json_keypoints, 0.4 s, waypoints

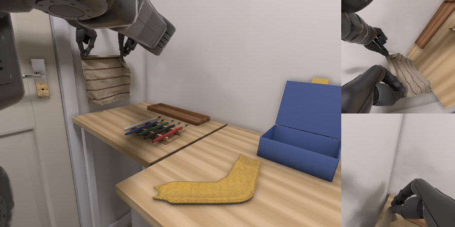R 701 -278 271, 32 21 -92, 57 -82 1, 0, tips 15 39 126, 24 49 125, 8 49 127, -10 43 56, -22 42 51. L 597 -126 267, 30 24 -92, -57 82 3, 0, tips 16 -44 124, 24 -50 125, 7 -48 126, -10 -43 56, -22 -42 51. Base. Camera -242 -285 273, 93 -22 -30, -22 -97 3
{"right": {"points": [662.4, -303.5, 382.1, 695.4, -269.7, 271.3, 706.9, -286.1, 271.5], "thumb": [15.2, 39.4, 126.0], "index": [23.5, 49.2, 125.3], "middle": [8.3, 49.2, 126.8], "ring": [-10.2, 43.1, 55.9], "little": [-22.0, 41.7, 50.8]}, "left": {"points": [560.2, -155.4, 377.4, 590.8, -117.8, 267.1, 602.2, -134.2, 266.5], "thumb": [16.3, -43.8, 124.4], "index": [24.4, -49.8, 125.4], "middle": [6.8, -47.6, 125.9], "ring": [-9.9, -43.1, 55.7], "little": [-21.7, -41.7, 50.8]}, "base": [0.0, 0.0, 0.000]}

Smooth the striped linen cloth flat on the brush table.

{"right": {"points": [662.6, -303.0, 380.6, 695.5, -269.7, 269.6, 706.9, -286.1, 269.9], "thumb": [16.6, 60.6, 118.5], "index": [20.7, 39.9, 121.3], "middle": [5.6, 39.5, 121.1], "ring": [-10.7, 43.5, 55.4], "little": [-21.5, 41.4, 51.0]}, "left": {"points": [560.1, -154.6, 376.5, 590.6, -116.9, 266.3, 602.1, -133.3, 265.6], "thumb": [16.2, -58.9, 118.6], "index": [22.1, -43.2, 122.7], "middle": [4.7, -39.2, 120.9], "ring": [-10.0, -43.4, 55.6], "little": [-21.3, -41.4, 51.0]}, "base": [0.1, 0.0, 0.000]}
